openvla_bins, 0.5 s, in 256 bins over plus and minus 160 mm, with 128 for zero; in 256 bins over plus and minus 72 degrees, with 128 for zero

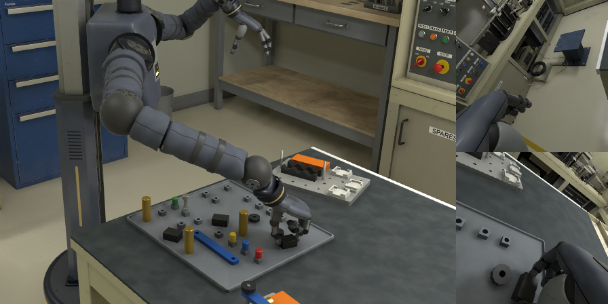R 143 203 1466, -3 91 40, 92 -13 37, 21, tips 15 20 124, 15 70 125, 7 43 72, -10 40 64, -21 39 58. L 76 -346 2133, -3 91 41, -100 -2 -4, 96, tips 15 12 123, 21 -106 124, 4 -106 125, -12 -107 122, -28 -104 102. Base. Camera 802, 3 -91 -41

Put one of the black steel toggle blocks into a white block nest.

134 107 128 128 127 127 15 129 132 127 129 124 126 128 128 124 128 128 125 128 128 126 128 128 128 128 128 128 255 128 128 128 128 128 128 128 128 128 128 128 128 128 128 128 128 128 128
